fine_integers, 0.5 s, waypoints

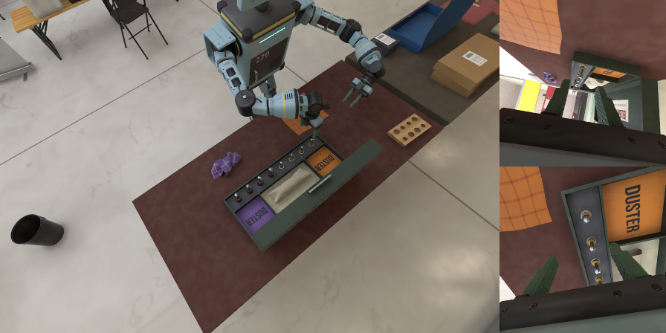R 549 -111 992, 0 0 -100, 100 0 0, 81. L 553 189 973, 0 -79 -61, 100 0 0, 40. Base. Camera 1000 -728 2036, -41 21 -89, 60 79 -9
54924,-11128,99173,-22163,-22247,38,8150,55263,18881,97346,16745,16774,-8200,4001,0,0,0

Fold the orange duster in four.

54927,-11186,99163,-22160,-22241,30,8150,55273,18856,97352,16749,16779,-8198,4001,-1946,4903,-1
